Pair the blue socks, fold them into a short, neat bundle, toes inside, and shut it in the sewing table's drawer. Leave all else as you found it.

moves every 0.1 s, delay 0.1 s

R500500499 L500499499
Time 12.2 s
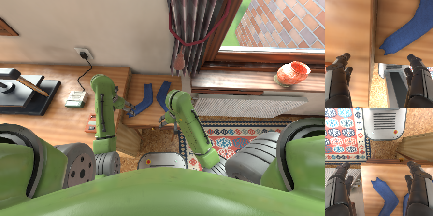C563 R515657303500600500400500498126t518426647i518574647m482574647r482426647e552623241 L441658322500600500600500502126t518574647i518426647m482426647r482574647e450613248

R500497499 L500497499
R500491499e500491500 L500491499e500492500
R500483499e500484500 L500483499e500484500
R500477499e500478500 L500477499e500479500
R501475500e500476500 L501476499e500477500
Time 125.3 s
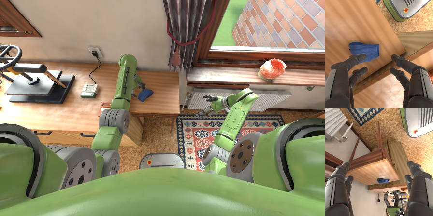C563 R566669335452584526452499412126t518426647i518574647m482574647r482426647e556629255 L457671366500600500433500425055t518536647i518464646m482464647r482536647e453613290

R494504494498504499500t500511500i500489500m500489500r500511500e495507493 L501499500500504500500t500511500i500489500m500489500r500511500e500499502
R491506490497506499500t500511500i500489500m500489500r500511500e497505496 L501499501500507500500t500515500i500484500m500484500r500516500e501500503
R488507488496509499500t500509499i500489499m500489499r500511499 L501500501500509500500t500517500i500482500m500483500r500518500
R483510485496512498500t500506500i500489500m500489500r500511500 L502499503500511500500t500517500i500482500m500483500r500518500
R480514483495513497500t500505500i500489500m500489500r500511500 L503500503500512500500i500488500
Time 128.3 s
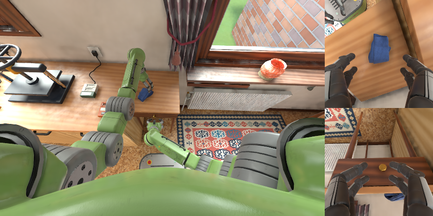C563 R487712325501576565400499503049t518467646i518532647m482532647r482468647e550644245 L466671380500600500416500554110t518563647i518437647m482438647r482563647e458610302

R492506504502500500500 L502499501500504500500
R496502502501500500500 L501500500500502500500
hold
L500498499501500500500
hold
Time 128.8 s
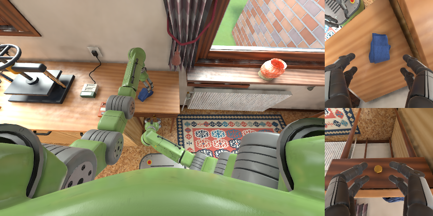C563 R484714327502574567400500503049t518467646i518532647m482532647r482468647e545644248 L467672380500600500419500558110t518563647i518437647m482438647r482563647e458609303

hold
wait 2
R501500499
R502500499
hold
hold
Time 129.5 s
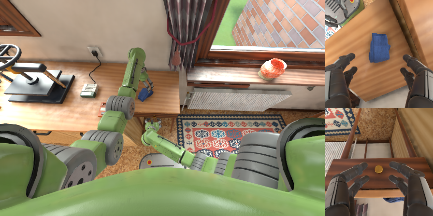C563 R484715327502574567400500503049t518467646i518532647m482532647r482468647e545644247 L467671380500600500419500558110t518563647i518437647m482438647r482563647e458610303

R500500500
hold
R500500500
R500501501
R501503503
R501504505
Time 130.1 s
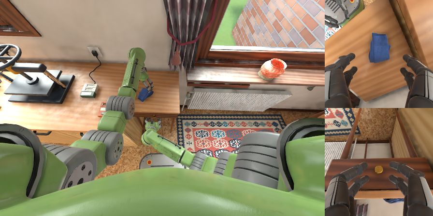C563 R484715328502574567400500503049t518467646i518532647m482532647r482468647e545644248 L467671380500600500419500558110t518563647i518437647m482438647r482563647e458610303

R500505507
R500507508
R500509509
R500508510
R501508509
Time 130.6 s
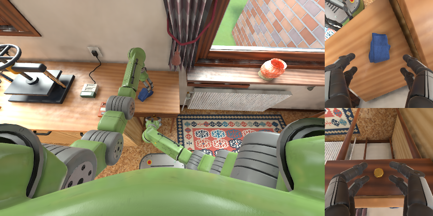C563 R484720333502574567400500503049t518467646i518532647m482532647r482468647e541644251 L467671380500600500419500558110t518563647i518437647m482438647r482563647e458610303

R500506507501499500500
R500505505
R501503504
R501502502
hold
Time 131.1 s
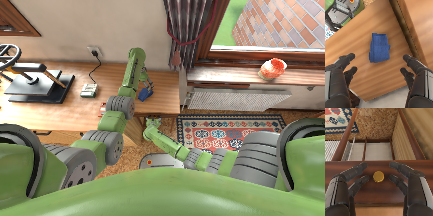C563 R484723336502574567400500502049t518467646i518532647m482532647r482468647e539644252 L467671380500600500419500558110t518563647i518437647m482438647r482563647e458610303

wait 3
R500499499
hold
hold
Rt500502500i500497500m500497500r500503500
Rt500504500i500495500m500495500r500505500
Rt500504500i500495500m500495500
Rt500504500i500495500m500495500r500505500
Rt500504500i500495500m500495500r500505500
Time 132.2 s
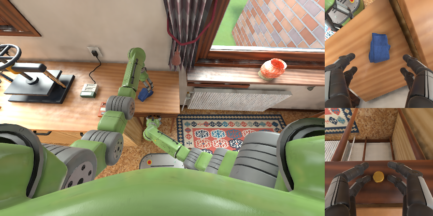C563 R484723336502574567400500502040t518471646i518528647m482528647r482472647e539644253 L467671380500600500419500558110t518563647i518437647m482438647r482563647e458610303

Rt500504500i500495500m500495500r500505500
Rt500504500i500495500m500495500r500505500
Rt500504500i500495500m500495500r500505500
Rt500504500i500495500m500495500r500505500
Rt500504500i500495500m500495500r500505500
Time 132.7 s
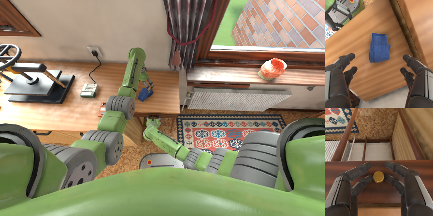C563 R484723336502574567400500502027t518477646i518520647m482520647r482480647e539644253 L467671380500600500419500558110t518563647i518437647m482438647r482563647e458610303

Rt500504500i500495500m500495500r500505500
Rt500504500i500495500m500498500r500500499
R500499499t500504501i500495500m500501500r500499500
Rt500504501i500495500m500501500
Rt500505500i500495500
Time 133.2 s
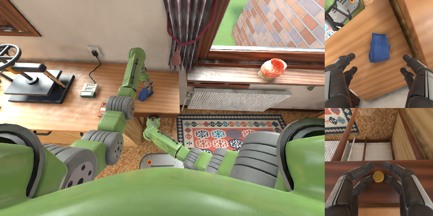C563 R484723336502574567400500502013t518484647i518513647m482518647r482481647e539644253 L467671380500600500419500558110t518563647i518437647m482438647r482563647e458610303

Rt500506500i500495500
Rt500506500i500495500
Rt500505500i500495500
Rt500506500i500496500
Rt500503498i500496498m500494498r500506498
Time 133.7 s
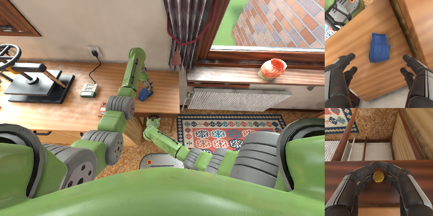C563 R484723336502574567400500502000t518492647i518506647m482518647r482481647e539644253 L467671380500600500419500558110t518563647i518437647m482438647r482563647e458610303

Rt500509495i500486493m500484494r500516494
Rt500516490i500476485m500474488r500526488
Rt500520488i500471481m500469484r500531484
hold
hold
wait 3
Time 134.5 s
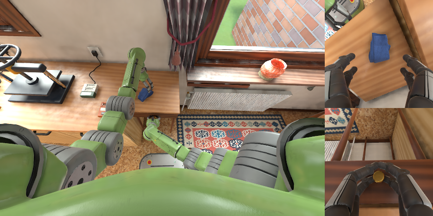C563 R484723336502574567400500503000t518494645i518504646m482512645r482486645e539644253 L467671380500600500419500558110t518563647i518437647m482438647r482563647e458610303

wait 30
R500499496
R500499494
R500499492
R500499490
R500499488
R500499486
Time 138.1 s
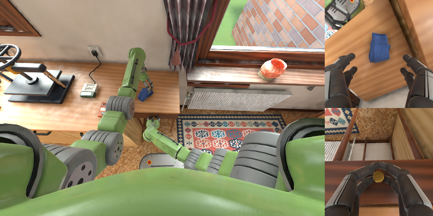C563 R484723334502574567400500503000t518494645i518504646m482512645r482486645e540644251 L467671380500600500419500558110t518563647i518437647m482438647r482563647e458610303

R500499485
R500499483
R500499482
R500499482
R500499483
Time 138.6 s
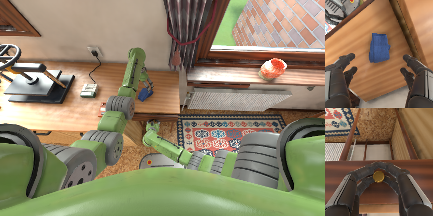C563 R484723327502574567400500503000t518494645i518504646m482512645r482486645e543645249 L467671380500600500419500558110t518563647i518437647m482438647r482563647e458610303

R500499482
R500499482
R500499482
R501499483
R501499482
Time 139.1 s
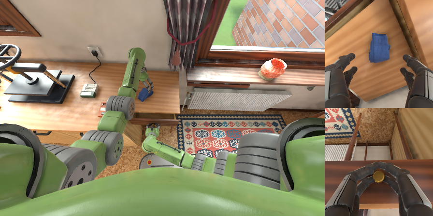C563 R484723318502574567400500503000t518494645i518504646m482513645r482486645e546645246 L467671380500600500419500558110t518563647i518437647m482438647r482563647e458610303

R500499482500500500500
R501499482
R501499482
R501499482
R501499482
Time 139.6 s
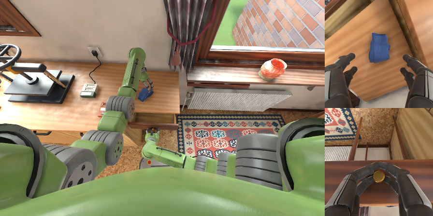C563 R483723309502574567400500502000t518494645i518504646m482513645r482487645e549645245 L467671380500600500419500558110t518563647i518437647m482438647r482563647e458610303

R501499483
R501499484
R502499486
R502499488
R501499489
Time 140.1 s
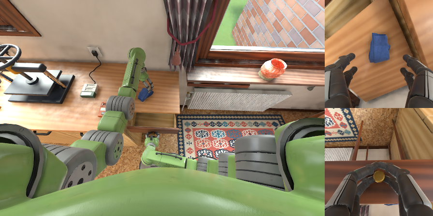C563 R483723302501574567400500502000t518494645i518504646m482513646r482487645e551645244 L467671380500600500419500558110t518563647i518437647m482438647r482563647e458610303

R501499491
R502499493
hold
hold
hold
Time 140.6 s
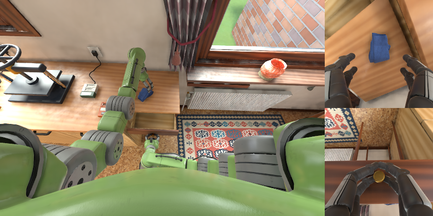C563 R483723299501574567400500502000t518494645i518504646m482513646r482487645e551645244 L467671380500600500419500558110t518563647i518437647m482438647r482563647e458610303

R502499496
R502499493
R502499491
R502499489 L501499498
R502499486
R502499484
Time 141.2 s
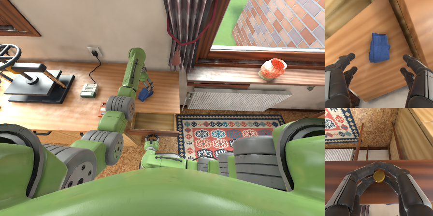C563 R483723296501574567400500502000t518494645i518504646m482513646r482487645e552645244 L467671380500600500419500558110t518563647i518437647m482438647r482563647e458610303

R502499484
R502499484
R502499484
R502499485
R502499486
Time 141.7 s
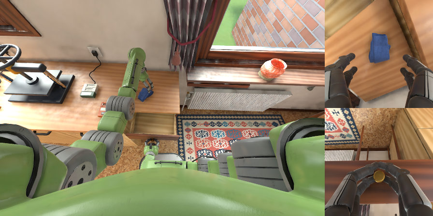C563 R483723289501574567400500502000t518494645i518504646m482513646r482487645e552645245 L467671380500600500419500558110t518563647i518437647m482438647r482563647e458610303

R502499488
R502499491
R502499493
R502499495
hold
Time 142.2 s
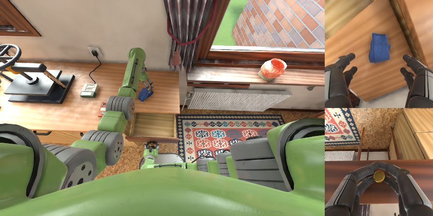C563 R483723284501574567400500502000t518494645i518504646m482513646r482487645e552645245 L467671380500600500419500558110t518563647i518437647m482438647r482563647e458610303

hold
L501502499
L501505499
L500507499
L500510498
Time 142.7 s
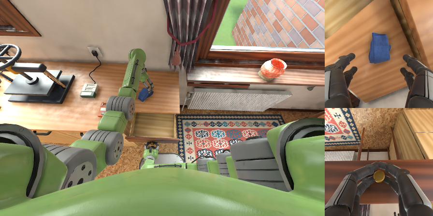C563 R483723284501574567400500502000t518494645i518504646m482513646r482487645e552645245 L467673380500600500419500558110t518563647i518437647m482438647r482563647e458610303

L501514498
L502516499
L501519499
L501522499500499500500
L501523498
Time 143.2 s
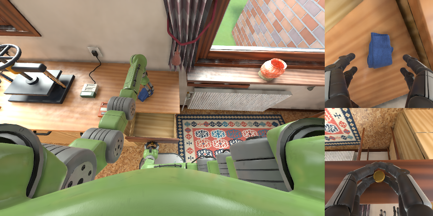C563 R483723284501574567400500502000t518494645i518504646m482513646r482487645e552645245 L467683380500600499419500558110t518563647i518437647m482438647r482563647e458612303

L501522498
L501520499
L501517499501499500500
L501514499
L500512498
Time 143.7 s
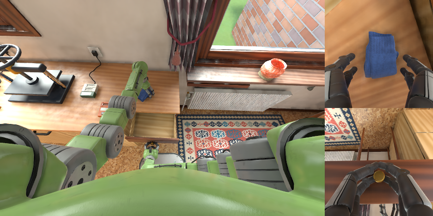C563 R483723284501574567400500502000t518494645i518504646m482513646r482487645e552645245 L467695380500600499418500557110t518563647i518437647m482438647r482563647e459613305

L501508499
L501505499
hold
L500500498
hold
Lm500499499
Lt500496500i500502500m500501500r500498500
